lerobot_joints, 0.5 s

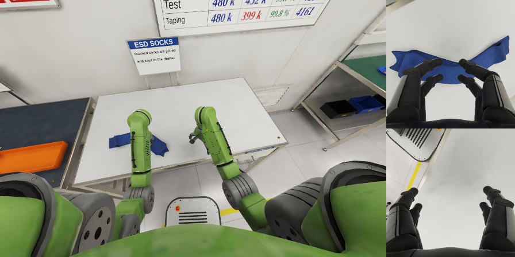R joints -20 -20 66 64 126 142 100, 447 -62 866, 0 2 -100, 71 70 2, 126, tips 18 -71 147, 18 71 147, -18 71 147, -18 -71 147. L joints 1 -8 31 100 98 154 -2, 456 272 878, 10 27 -96, 27 92 28, 30, tips 18 23 146, 18 -23 147, -18 -23 147, -18 23 146. Torso joints 708. Base. Camera 103 -2 1543, 55 -2 -83, -3 -100 0
{"right_j1.pos": -19.7, "right_j2.pos": -19.8, "right_j3.pos": 65.8, "right_j4.pos": 64.4, "right_j5.pos": 125.7, "right_j6.pos": 141.8, "right_j7.pos": 100.2, "right_grip.pos": 100, "right_thumb_x.pos": 18.5, "right_thumb_y.pos": -71.2, "right_thumb_z.pos": 146.7, "right_index_x.pos": 18.4, "right_index_y.pos": 71.5, "right_index_z.pos": 146.5, "right_middle_x.pos": -18.4, "right_middle_y.pos": 70.9, "right_middle_z.pos": 147.0, "right_ring_x.pos": -18.4, "right_ring_y.pos": -71.1, "right_ring_z.pos": 147.0, "left_j1.pos": 1.3, "left_j2.pos": -8.3, "left_j3.pos": 30.6, "left_j4.pos": 100.2, "left_j5.pos": 97.6, "left_j6.pos": 154.2, "left_j7.pos": -1.6, "left_grip.pos": 24, "left_thumb_x.pos": 18.2, "left_thumb_y.pos": 23.4, "left_thumb_z.pos": 146.4, "left_index_x.pos": 18.4, "left_index_y.pos": -23.1, "left_index_z.pos": 146.5, "left_middle_x.pos": -18.4, "left_middle_y.pos": -23.2, "left_middle_z.pos": 146.8, "left_ring_x.pos": -18.4, "left_ring_y.pos": 23.5, "left_ring_z.pos": 146.4, "t1.pos": 708.5, "forward.pos": 0.0, "left.pos": 0.0, "turn_left.pos": 0.0}

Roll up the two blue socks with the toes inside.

{"right_j1.pos": 1.5, "right_j2.pos": -28.3, "right_j3.pos": 69.5, "right_j4.pos": 68.1, "right_j5.pos": 128.7, "right_j6.pos": 142.8, "right_j7.pos": 82.8, "right_grip.pos": 100, "right_thumb_x.pos": 18.5, "right_thumb_y.pos": -71.1, "right_thumb_z.pos": 146.8, "right_index_x.pos": 18.4, "right_index_y.pos": 71.8, "right_index_z.pos": 146.6, "right_middle_x.pos": -18.4, "right_middle_y.pos": 71.6, "right_middle_z.pos": 146.7, "right_ring_x.pos": -18.4, "right_ring_y.pos": -71.0, "right_ring_z.pos": 147.0, "left_j1.pos": -23.6, "left_j2.pos": -16.1, "left_j3.pos": 23.3, "left_j4.pos": 111.7, "left_j5.pos": 94.7, "left_j6.pos": 142.2, "left_j7.pos": 12.8, "left_grip.pos": 24, "left_thumb_x.pos": 18.2, "left_thumb_y.pos": 23.6, "left_thumb_z.pos": 147.2, "left_index_x.pos": 18.4, "left_index_y.pos": -23.1, "left_index_z.pos": 147.0, "left_middle_x.pos": -18.4, "left_middle_y.pos": -23.1, "left_middle_z.pos": 146.8, "left_ring_x.pos": -18.4, "left_ring_y.pos": 23.6, "left_ring_z.pos": 147.1, "t1.pos": 708.5, "forward.pos": -0.1, "left.pos": 0.0, "turn_left.pos": 0.0}
